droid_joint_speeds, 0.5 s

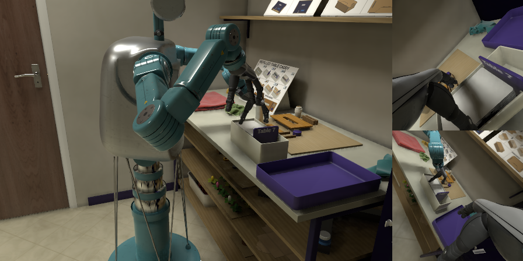R joints 22 73 24 135 102 -94 7, 338 -314 1123, 0 0 -100, 77 64 -1, 96, tips 15 -12 123, 21 106 124, 4 106 125. L joints 90 22 -95 117 47 -99 109, 453 62 944, -3 1 -100, -97 -26 2, 96, tips 15 13 123, 21 -106 124, 4 -106 126. Torso joints 303. Base. Camera 187 -1226 1375, 1 94 -34, 100 -2 0

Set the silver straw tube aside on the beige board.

[0.00, 0.00, 0.00, 0.00, 0.00, 0.00, 0.00, 0.00, 0.000, 0.000, 0.000, 0.000, 0.000, 0.000, 0.000, 0.000, 0.000, 0.07, 0.00, 0.04, 0.02, 0.09, -0.03, -0.01, 0.00, 0.000, 0.000, 0.000, 0.000, 0.000, 0.000, 0.000, 0.000, 0.000, 0.001, 0.000, 0.000, 0.000]
